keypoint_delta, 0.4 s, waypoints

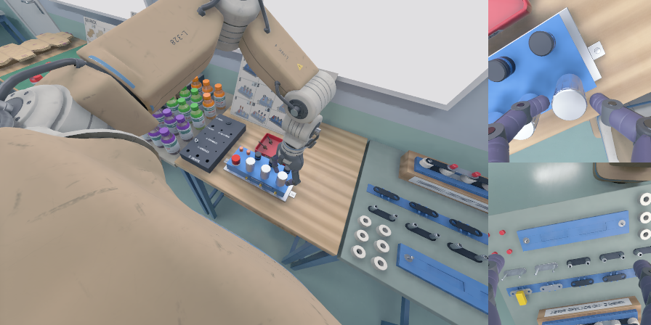R 613 301 -61, 0 100 0, -72 0 70, 126, tips 0 -74 146, 0 74 147. L 127 504 294, 0 100 0, 53 0 -85, 40, tips 0 29 146, 0 -28 147. Base. Head 44 55. Camera 575, 0 82 57, 100 0 0

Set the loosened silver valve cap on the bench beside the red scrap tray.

R500500500500499500500499500 L500499499478501489522501514i500500500
